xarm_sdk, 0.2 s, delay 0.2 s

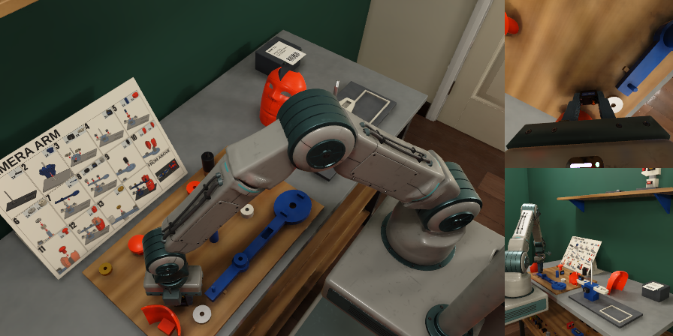R 399 433 35, 0 0 -100, -78 -63 0, 31. Base. Camera 50 613 946, 39 -49 -78, -78 -63 0
arm.set_servo_cartesian([399.2, 432.6, 35.3, -180.0, 0.0, -51.2])
arm.set_gripper_position(239)
base.move(0.0, 0.0, 0.0)

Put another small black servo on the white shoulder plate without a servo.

arm.set_servo_cartesian([399.4, 432.9, 54.5, -180.0, 0.0, -51.2])
arm.set_gripper_position(4)
base.move(-0.1, 0.0, 0.0)
